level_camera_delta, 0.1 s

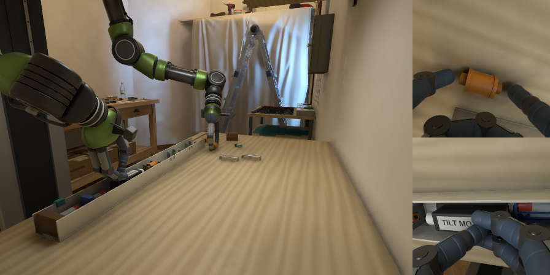R -193 197 494, 11 95 28, -36 30 -88, 0, tips 0 0 142, 12 -1 144, -12 -1 144. L 24 225 866, 0 100 0, -16 0 -99, 25, tips 0 36 145, 12 -34 147, -12 22 98. Base. Camera 246, 0 22 97, 100 0 0

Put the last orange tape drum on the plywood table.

R499509501499500501500t500518489i500486493m500486492 L500490500500500500501t500500500i500500500m500500500 B500500500
